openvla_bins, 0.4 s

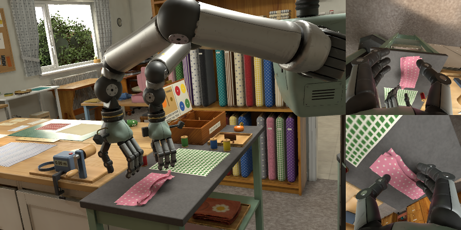R -39 160 1243, 10 97 22, 42 16 -89, 59, tips 0 -39 145, 23 38 147, 0 38 147, -23 37 147. L -148 154 1021, 12 97 22, -89 0 46, 59, tips 0 39 145, 23 -38 147, 0 -37 147, -23 -37 146. Base. Camera 526, -10 -97 -23

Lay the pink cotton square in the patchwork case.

102 141 117 137 224 150 120 128 128 128 128 128 128 128 128 128 128 128 128 114 119 113 128 128 128 122 128 128 128 128 128 128 128 128 128 128 128 128 128 128 128
